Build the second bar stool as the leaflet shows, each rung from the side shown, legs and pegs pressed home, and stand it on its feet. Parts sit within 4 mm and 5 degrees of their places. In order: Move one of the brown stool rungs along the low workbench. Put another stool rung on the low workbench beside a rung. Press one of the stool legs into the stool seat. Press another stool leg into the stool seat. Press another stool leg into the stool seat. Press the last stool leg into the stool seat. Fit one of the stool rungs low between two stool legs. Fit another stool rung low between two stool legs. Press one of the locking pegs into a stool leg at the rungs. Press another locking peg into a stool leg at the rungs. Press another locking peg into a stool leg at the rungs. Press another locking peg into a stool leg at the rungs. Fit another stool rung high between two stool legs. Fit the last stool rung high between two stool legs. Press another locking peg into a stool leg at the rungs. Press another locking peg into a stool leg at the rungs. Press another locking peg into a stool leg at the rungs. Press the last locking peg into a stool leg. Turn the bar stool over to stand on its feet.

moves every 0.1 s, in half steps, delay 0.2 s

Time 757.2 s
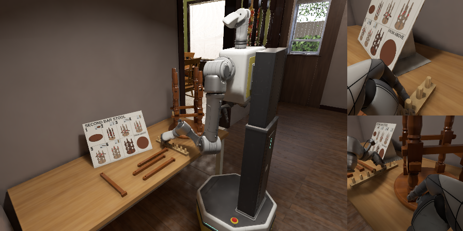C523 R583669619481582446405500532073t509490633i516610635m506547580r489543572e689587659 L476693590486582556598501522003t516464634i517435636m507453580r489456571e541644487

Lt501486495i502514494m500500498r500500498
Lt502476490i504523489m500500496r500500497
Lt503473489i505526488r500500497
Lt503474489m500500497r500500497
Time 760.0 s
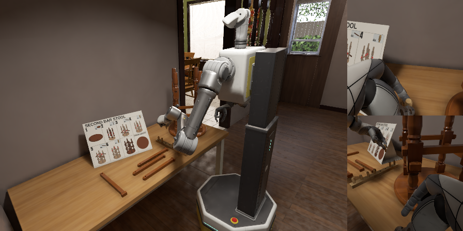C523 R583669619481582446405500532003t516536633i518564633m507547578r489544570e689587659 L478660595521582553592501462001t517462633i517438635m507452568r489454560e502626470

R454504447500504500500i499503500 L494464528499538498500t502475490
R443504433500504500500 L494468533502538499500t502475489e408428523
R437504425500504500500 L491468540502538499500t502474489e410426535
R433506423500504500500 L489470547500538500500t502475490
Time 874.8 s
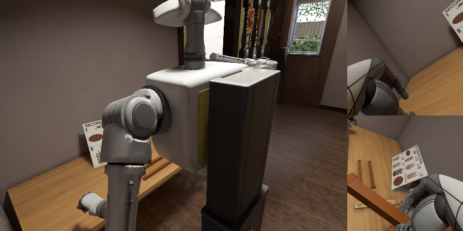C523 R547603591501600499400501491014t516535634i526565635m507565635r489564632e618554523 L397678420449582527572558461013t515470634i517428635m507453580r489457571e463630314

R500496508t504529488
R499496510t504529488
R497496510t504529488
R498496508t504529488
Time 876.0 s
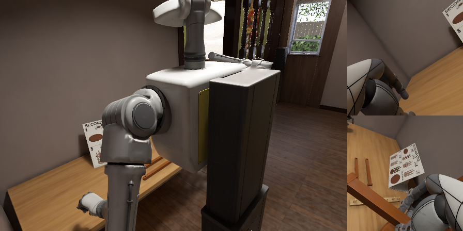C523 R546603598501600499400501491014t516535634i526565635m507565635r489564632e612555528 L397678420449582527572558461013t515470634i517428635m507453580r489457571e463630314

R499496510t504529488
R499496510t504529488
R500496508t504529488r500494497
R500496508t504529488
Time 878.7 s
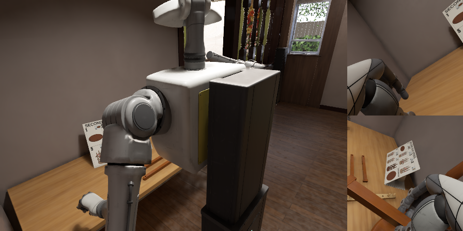C523 R546604607501600500400501491021t515531634i526569636m507568635r489568631e605558534 L397678420449582527572558461013t515470634i517428635m507453580r489457571e463630314

Ri499507500r500508500
hold
Rt500499500
hold
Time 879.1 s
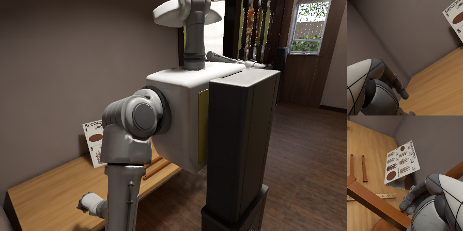C523 R546604607501600500400501491043t514521634i525580636m507580635r489580632e605558534 L397678420449582527572558461013t515470634i517428635m507453580r489457571e463630314

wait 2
R500498492
R501498480
R504498464502500501500
R505498443
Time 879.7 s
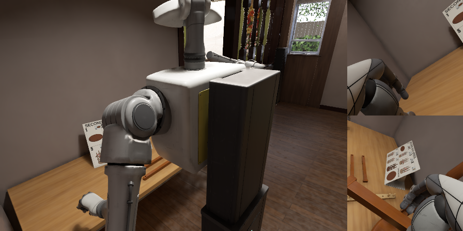C523 R546604605501600500400501491044t514520634i525581636m507580635r489581632e606557533 L397678420449582527572558461013t515470634i517428635m507453580r489457571e463630314

R506500425504502501500
R505498414
R505498408502502501500
R506500408502502501500
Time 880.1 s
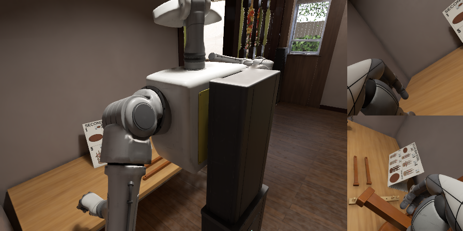C523 R547604592501600502400501492044t514520634i525581636m507580635r489581632e618552523 L397678419449582527572558461013t515470634i517428635m507453580r489457571e463630314

R508504409504502501500
R508504409
R509504413501502502500
R523508440
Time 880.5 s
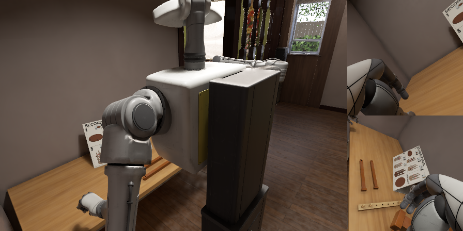C523 R548605574500600505400501493044t514520634i524581636m507580635r489581632e629555510 L397678419449582527572558461013t515470634i517428635m507453580r489457571e463630314

R538510467500500500500
R541510488e516510471
R532506496
hold
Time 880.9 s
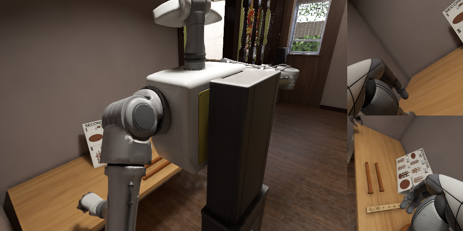C523 R555607566500600506400500494044t514520634i525581636m507581635r489581632e635561501 L398678420449581527572558461013t515470634i517428635m507453580r489457571e463630314

hold
hold
R501498498
hold
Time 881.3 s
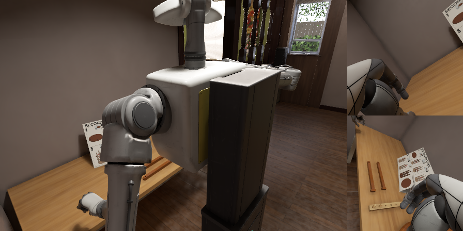C523 R557607566500600506400500494044t514520634i524581636m507581635r489581632e636561500 L397678420449582527572558461013t515470634i517428635m507453580r489457571e462630314

hold
R500498500
R499498504502502501500
R498498506
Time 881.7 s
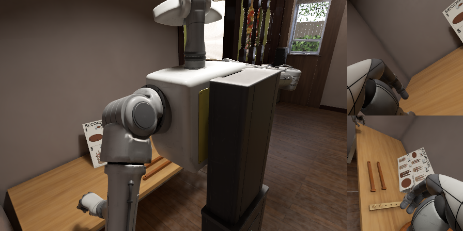C523 R557607566500600506400500494044t514520634i525581636m507581635r489581632e636561500 L397678420449582527572558461013t515470634i517428635m507453580r489457571e463630314

R500498508504500501500
R500498508504500499500
R500498508506500500500
R498498508506500500500
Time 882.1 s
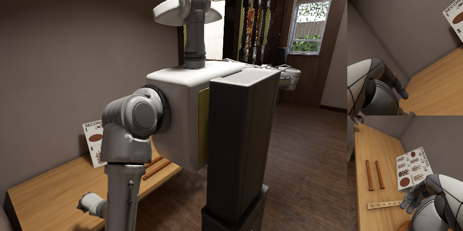C523 R557607568500600508400500494044t514520634i524581636m507581635r489581632e635561500 L397678419449582527572558461013t515470634i517428635m507453580r489457571e463630314

R498498508506500502500r500501500
R498498508506500502500
R500498508506500500500
R500498508506500500500
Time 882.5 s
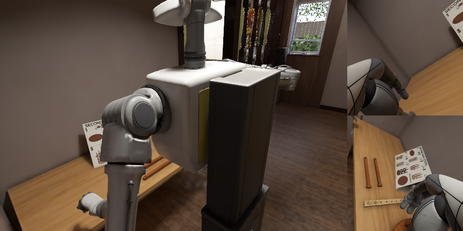C523 R556607570499599512400500494044t514520634i524581636m507581635r489582632e635562501 L397678419449582527572558461013t515470634i517428635m507453580r489457571e463630314

R498498508506500500500
R498498508506500500500
R497498510508500500500r499500499
R499498510
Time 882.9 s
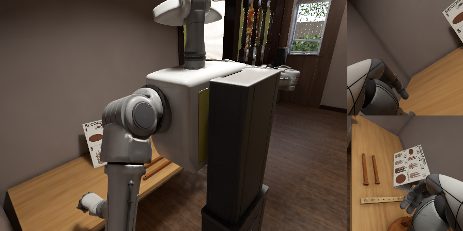C523 R556607572500599516400500494044t514520634i524581636m507581635r489582631e635562501 L397678419449582527572558461013t515470634i517428635m507453580r489457571e463630314

R498498508506500502500
R498498508506500502500
R498498508508500500500r500500501
R499498510508500500500
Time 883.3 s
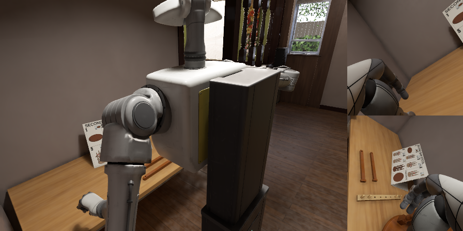C523 R556607575499598520400500494044t514520634i525581636m507581635r488582631e635563501 L397678420449582527572558461013t515470634i517428635m507453580r489457571e463630314

R500500508506500500500
R500500508506500500500r501499500
R500500508506500500500
R499500510506500502500
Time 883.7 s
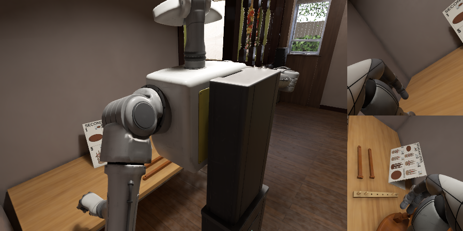C523 R556608578499597526400501494044t514520634i524581636m507581635r489581631e634563501 L397678419449582527572558461013t515470634i517428635m507453580r489457571e463630314

R499500510506502502500
R499500510506502500500r499500500
R498500508506500500500
R498498508506500500500
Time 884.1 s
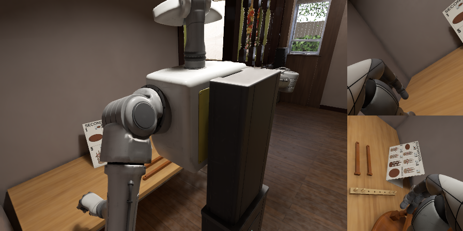C523 R556608580499596529400500494044t514520634i524581636m507581635r489581631e634564501 L398678419449582527572558461013t515470634i517428635m507453580r489457571e463630314

R498500508506500502500
R498500508506500502500r499501500
R498500508506500500500r500501500
R498498508506500500500
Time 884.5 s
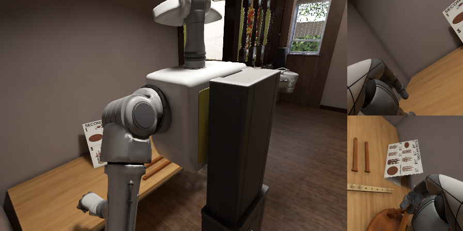C523 R555608582498595533400500494044t514520634i524581636m507581635r489581631e634565502 L397678420449582527572558461013t515470634i517428635m507453580r489457571e463630314

R498498508506500500500
R499498510506500500500
R499498510508500500500
R499498510
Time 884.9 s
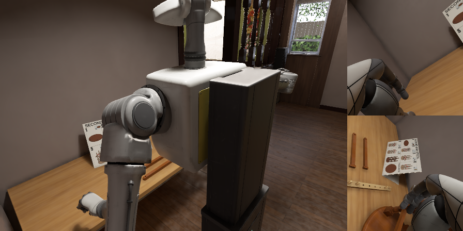C523 R555608585498593537400501494044t514520634i524581636m507581635r489582631e633565502 L397678419449582527572558461013t515470634i517428635m507453580r489457571e463630314

R500500508506500502500
R499498510506500502500
R498498508506500500500
R499492502
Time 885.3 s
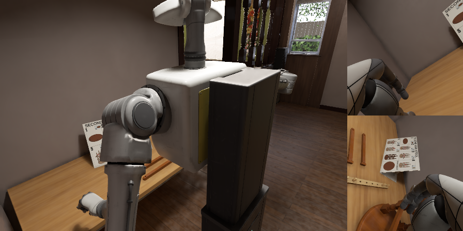C523 R555608588497591541400500494044t514520634i524581636m507581635r489582631e633567502 L397678420449582527572558461013t515470634i517428635m507453580r489457571e463630314

R502488494
R504486495
R501486496e502490499
R501486496
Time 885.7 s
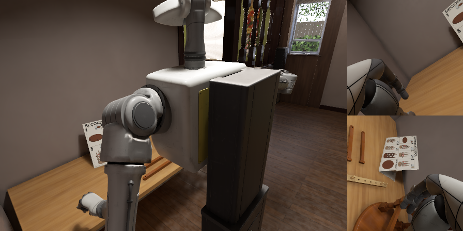C523 R555607588498591542400500494044t514520634i525581636m507581635r489582631e633566502 L397678420449582527572558461013t515470634i517428635m507453580r489457571e463630314

R499486496
hold
hold
R501498498
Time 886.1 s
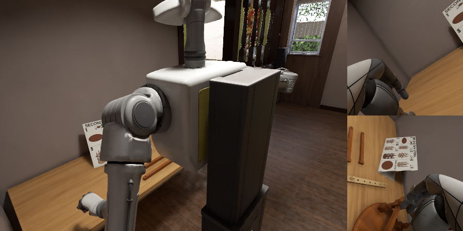C523 R555605588498591542400500494044t514520634i525581636m507581635r489582631e634565502 L397678420449582527572558461013t515470634i517428635m507453580r489457571e462629314

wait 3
R500494500
R499492504
R500492506
R500494508
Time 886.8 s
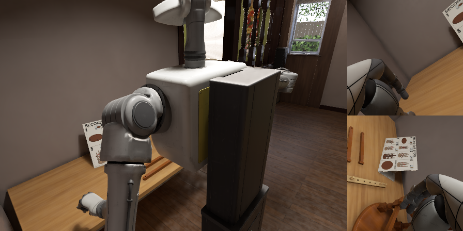C523 R555604588498591542400500494044t514520634i524581636m507581635r489582631e633564503 L397678420449582527572558461013t515470634i517428635m507453580r489457571e462629314

R499496510
R499496510
R499496510
R500498508
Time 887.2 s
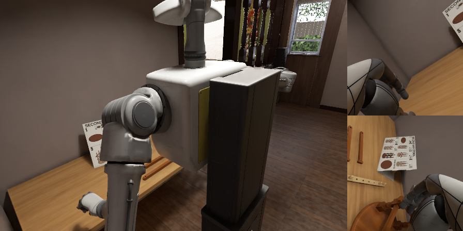C523 R555604591498591542400500494044t514520634i524581636m507581635r489582631e632564504 L397678420449582527572558461013t515470634i517428635m507453580r489457571e462629314

R502498509
R502498509
R499496510
R499496510
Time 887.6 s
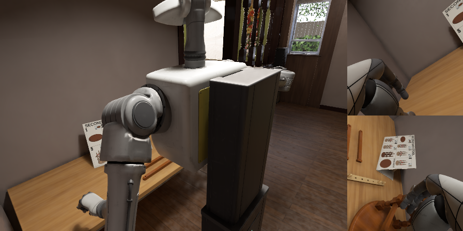C523 R555604593498591542400500494044t514520634i524581636m507581635r489582631e631563506 L397678420449582527572558461013t515470634i517428635m507453580r489457571e462629314

R499496510
R500498508
R498498508
R500498508
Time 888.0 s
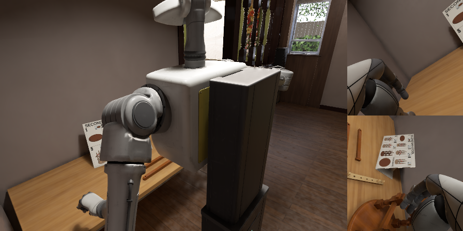C523 R555604595498591542400500494044t514520634i525581636m507581635r489582631e630563508 L397678420449582527572558461013t515470634i517428635m507453580r489457571e462629314

R499498510
R499498510
R499498510
R500500508
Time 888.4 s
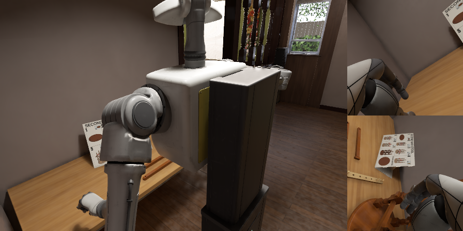C523 R555604598498591542400501494044t514520634i524581636m507581635r489582631e629562509 L397678420449582527572558461013t515470634i517428635m507453580r489457571e462629314

R500498508
R501496511
R501496511
R500496508
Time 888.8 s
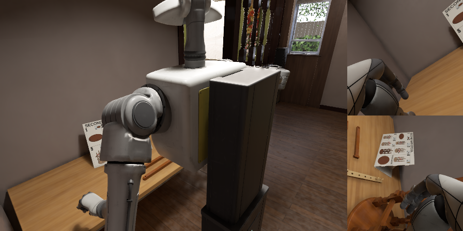C523 R555604600498591542400500494044t514520634i524581636m507581635r489582631e628562511 L397678420449582527572558461013t515470634i517428635m507453580r489457571e462629314

R500496508
R500496508
R500496508
R500496508
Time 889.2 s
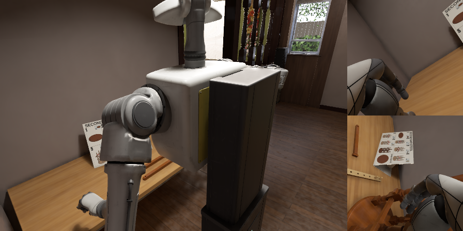C523 R555604603498591542400501494044t514520634i524581636m507581635r489582631e626562513 L397678420449582527572558461013t515470634i517428635m507453580r489457571e462629314

R501496511e496492507
R501496511e496492507
R499496510e494496507
R499496510e494498507
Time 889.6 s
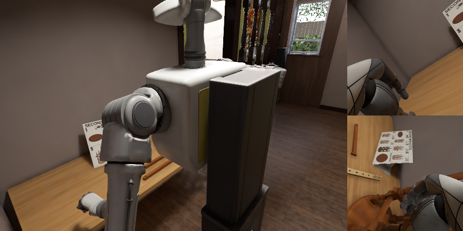C523 R555604605498591542400501494044t514520634i524581636m507581635r489582631e625560515 L397678420449582527572558461013t515470634i517428635m507453580r489457571e463630314

R499498510e494498507
R500500508
R501498496
hold
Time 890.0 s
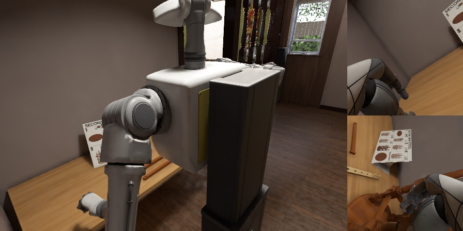C523 R555603608498591542400500494044t514520634i525581636m507581635r489582631e624560516 L397678419449582527572558461013t515470634i517428635m507453580r489457571e463630314

hold
hold
hold
hold
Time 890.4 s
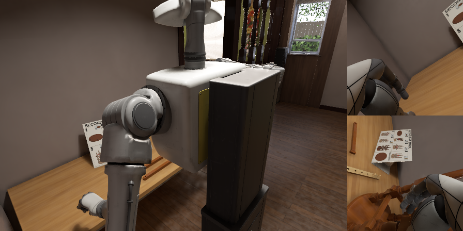C523 R555604607498591542400500494044t514520634i524581636m507581635r489582631e624560516 L397678420449582527572558461013t515470634i517428635m507453580r489457571e463630314

R499498496
R498500491
R497502489
R495502486
R494502486
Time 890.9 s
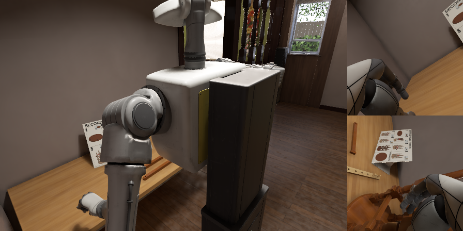C523 R555604607498591542400501494044t514520634i524581636m507581635r489582631e625560515 L397678420449582527572558461013t515470634i517428635m507453580r489457571e463630314

R497504489
R500506494
R501510496
R500508500
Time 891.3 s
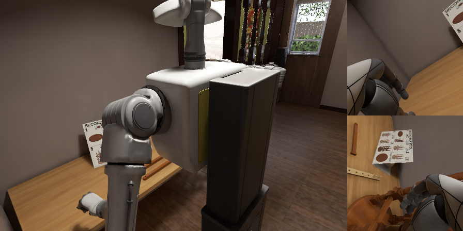C523 R554606605498591542400500494044t514520634i524581636m507581635r489582631e625561514 L397678419449582527572558461013t515470634i517428635m507453580r489457571e463630314

R499504504
R498498506
R500498508
R500498508
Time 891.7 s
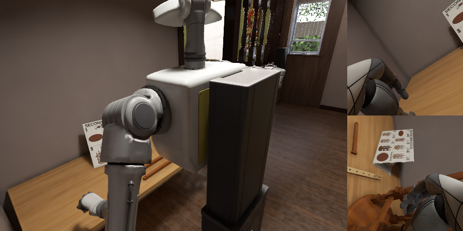C523 R554607606498591542400500494044t514520634i524581636m507581635r489582631e625562515 L397678420449582527572558461013t515470634i517428635m507453580r489457571e463630314

R500498508
R500496508
R500496508
R498496508
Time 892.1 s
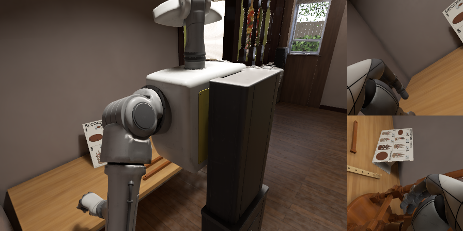C523 R554607608498591542400501494044t514520634i524581636m507581635r489582631e623562517 L397678420449582527572558461013t515470634i517428635m507453580r489457571e463630314

R498498508r500499500
R500498508
R500498508
R499498504
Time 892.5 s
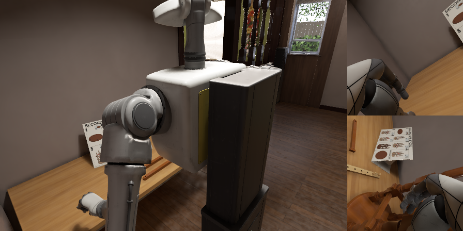C523 R554607611498591542400500494044t514520634i524581636m507581635r489581631e622562518 L397678420449582527572558461013t515470634i517428635m507453580r489457571e463630314

hold
hold
R500498484t500502500i500496500m500497500r499498500
R501498465t500503500i500497500m500499500r499497500
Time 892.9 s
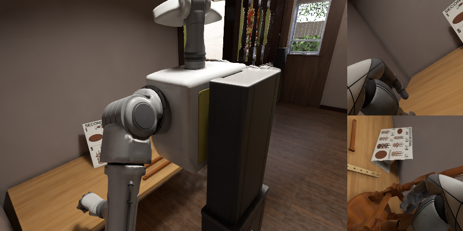C523 R554607611498591542400500494044t514520634i524581636m507580635r489581631e621562519 L397678419449582527572558461013t515470634i517428635m507453580r489457571e463630314

R499498442500502500500t501511498i500493498m500497499
R493500428498504501500t502519496i499489497m500494498e534498460
R476512421491508502500t500501500i501500500m500498500
R459528422482514503500t499500500i500500501m500499500
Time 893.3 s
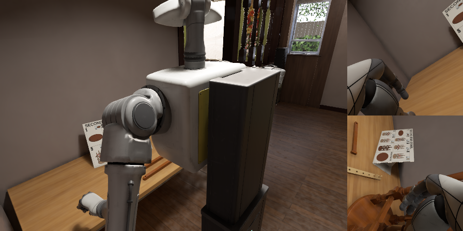C523 R553607601498591542400500495028t515530633i524573634m507577635r488578631e627562512 L397678420449582527572558461013t515470634i517428635m507453580r489457571e463630314

R447538429478518504500t498490502i501506501m500502501
R443542435478520504500i500503500
R446546433479520502500
R447548429478518504500
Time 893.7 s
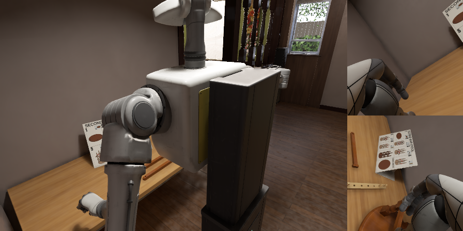C523 R543615586501596529400498508034t515526634i525576635m507576635r488578631e629562510 L397678420449582527572558461013t515470634i517428635m507453580r489457571e463629314

R449548430478518504500
R446548431480518505500
R441542436482518505500
R436540439484518504500
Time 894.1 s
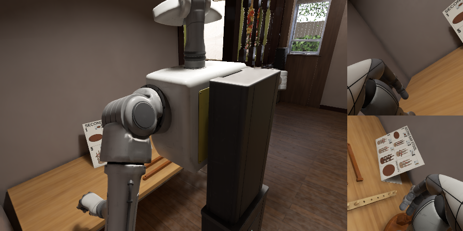C523 R531627570501599512403499523036t514525634i525577635m507577635r488578631e627568511 L397678420449582527572558461013t515470634i517428635m507453580r489457571e463629314

R433540442487518503500
R432540444489516503500
R431542450493516504500 L499496498
R427544455495516503500 L497490495501502498500
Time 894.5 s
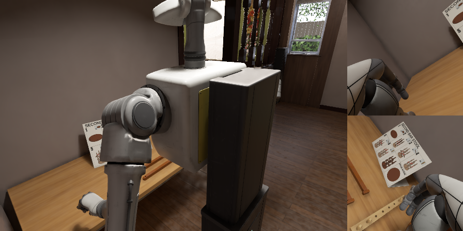C523 R519635560501600503406500534036t514525634i525577635m507577635r488578631e621581512 L397678420449582527572558461013t515470634i517428635m507453580r489457571e463629314

R422544458498514501500 L496482493499502498500
R422544460499512502500 L494478490497502495500
R419546461499512502500 L493472488497502495500
R417546463500514500500 L494468486497504495500
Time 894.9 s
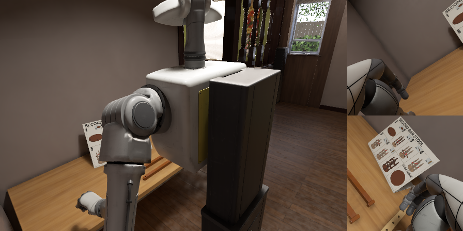C523 R503645551500600501410500544036t514525634i525577635m507577635r488578631e609600512 L397675419451583527572556460013t515470634i517428635m507453580r489457571e462628312

R416546465502514501500 L494466486497504495500
R418544465502514501500 L493468488497504495500
R420542466500512500500 L494472490
R421542464500512500500 L496476493499502498500
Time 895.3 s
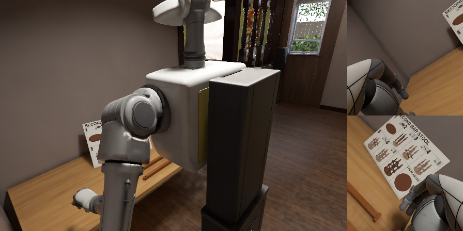C523 R485655544500600500415500553036t514525634i525577635m507577635r488578631e591618508 L395669416455585526573552456013t515470634i517428635m507453580r489457571e459625308

R423544464502514501500 L498480493
R425548465502514501500 L499484496499500498500e484494491
R422548466502514501500
R420548466502512501500
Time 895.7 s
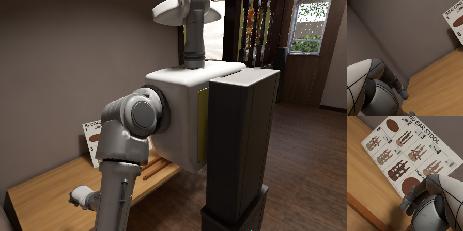C523 R467666537500600500421500562036t514525634i525577635m507577635r488578631e573629502 L395665415457587526574550455013t515470634i517428635m507453580r489457571e456623306

R423552464501512502500
R432558467499510502500
R460562481500508500500
R484562498
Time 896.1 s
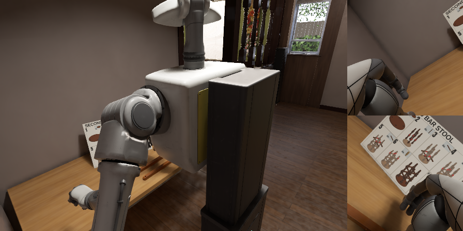C523 R453675530500600500426500567036t514525634i525577635m507577635r488578631e557637494 L395665415457587526574550455013t515470634i517428635m507453580r489457571e456623306

R501552504
R504538501
R502520501
R502506501
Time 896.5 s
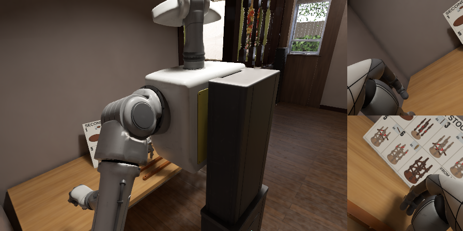C523 R450686530501600500427500569036t514525634i525577635m507577635r488578631e554638491 L395665415457587526574550455013t515470634i517428635m507453580r489457571e456623306

hold
hold
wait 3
R504500501 L502498501
hold
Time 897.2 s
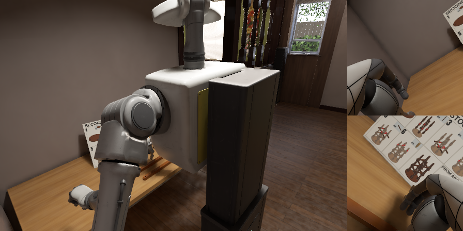C523 R450687530500600501427500569036t514525634i525577635m507577635r488578631e554639490 L395665415457587526574550455013t515470634i517428635m507453580r489457571e456623306

hold
R502498501
hold
R503514497
R507544491499498502500
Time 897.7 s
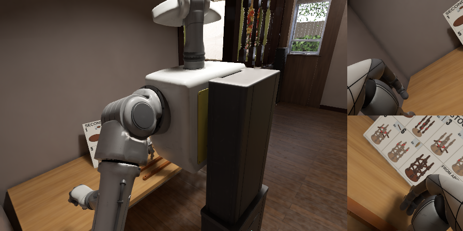C523 R451687530500600501427500569036t514525634i525577635m507577635r488578631e554639491 L395665415457587526574550455013t515470634i517428635m507453580r489457571e456623306

R507558491
R505548495
R501528498e498500499
R500516500e499500504
